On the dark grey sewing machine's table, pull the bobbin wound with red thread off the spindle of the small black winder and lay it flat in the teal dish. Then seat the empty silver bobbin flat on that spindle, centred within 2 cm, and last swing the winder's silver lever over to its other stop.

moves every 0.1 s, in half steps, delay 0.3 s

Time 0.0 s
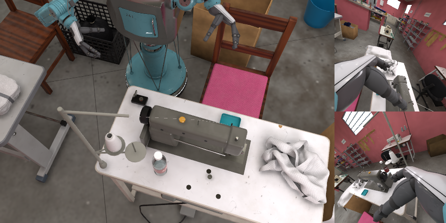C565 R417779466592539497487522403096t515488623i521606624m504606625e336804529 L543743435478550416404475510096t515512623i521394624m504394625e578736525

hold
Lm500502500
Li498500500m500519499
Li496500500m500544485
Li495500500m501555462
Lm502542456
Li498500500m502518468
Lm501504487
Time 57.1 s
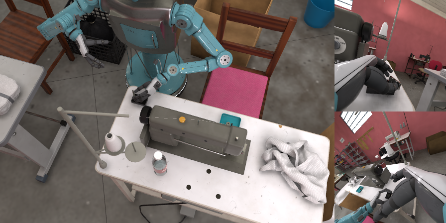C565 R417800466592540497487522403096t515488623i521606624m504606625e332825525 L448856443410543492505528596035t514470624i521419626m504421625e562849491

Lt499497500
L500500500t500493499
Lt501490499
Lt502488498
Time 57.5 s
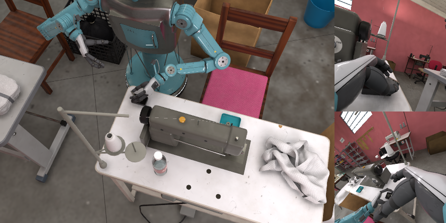C565 R417800466592540497487522403096t515488623i521606624m504606625e332825525 L446856443410543492505528596037t514472624i521419626m504421625e559851490

L501492499t501519500i495501500m501531473
L501478499500500500500t501528499i495497500m502535451
L510464499503502497500t501532498i495497500m501528452
L527448507510508496500t500513499i498497500m501520457
L547442502516510490500t500499500m502510468
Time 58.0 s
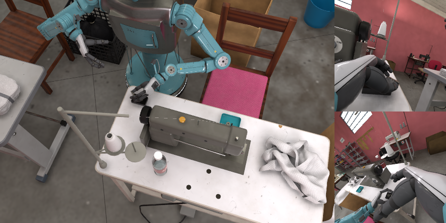C565 R416800466592539497487522403096t515488623i521606624m504606625e332825525 L446856443410543492505528596036t515476625i518419626m505431619e559850489

L548456480520512486500t500493501m501501495
L547462476521512484500t500495501m500501502
L548460480521512487500
L544466482520510489500m500500502
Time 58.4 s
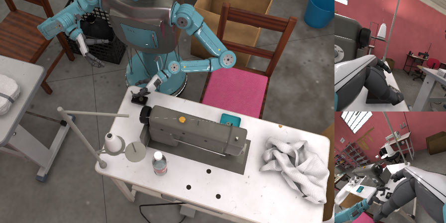C565 R417800466592540497487522403096t515488623i521606624m504606625e332825525 L452846442412548501512520597044t515494624i515416626m506456571e569832481

L534472483516508490500m500500501
L521480490511506494500
L510490496506504497500
hold
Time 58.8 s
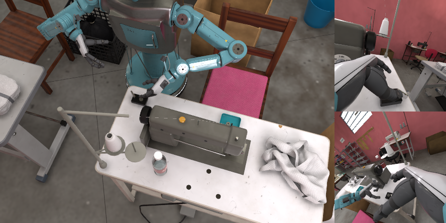C565 R417800466592539497487522403096t515488623i521606624m504606625e332825525 L461840439417554514520506598040t515491625i515416626m506456574e574816479

L500502500
hold
hold
hold
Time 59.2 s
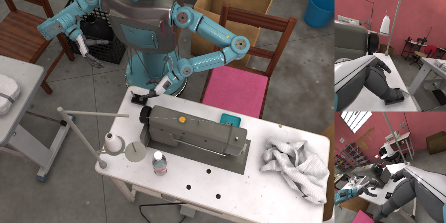C565 R417800466592540497487522403096t515488623i521606624m504606625e332825525 L464837437419556519523500597040t515491625i515416626m506457574e576811479

hold
hold
hold
hold
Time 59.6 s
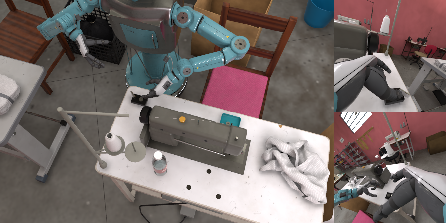C565 R417800466592540497487522403096t515488623i521606624m504606625e332825525 L464837437419556519523500597040t515491625i515416626m506457574e576811479

hold
hold
hold
hold
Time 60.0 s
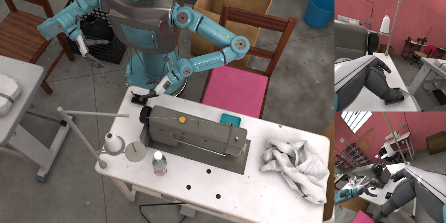C565 R417800466592540497487522403096t515488623i521606624m504606625e332825525 L464837437419556519523500597040t515491625i515416626m506457574e576811479

done
